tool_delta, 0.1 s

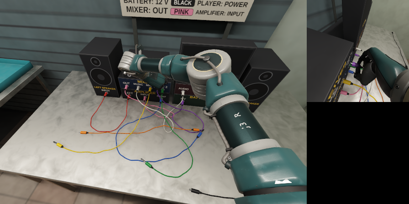R 25 475 549, 8 91 41, 98 0 -20, 1, tips 15 35 105, 18 58 108, 7 45 63, -10 43 56, -22 42 50. Base. Camera 651, 0 74 67, 100 0 0

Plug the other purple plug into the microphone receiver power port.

R504500500500500500499t501505497i501493496m500500500r500500500l500500500 B500500500
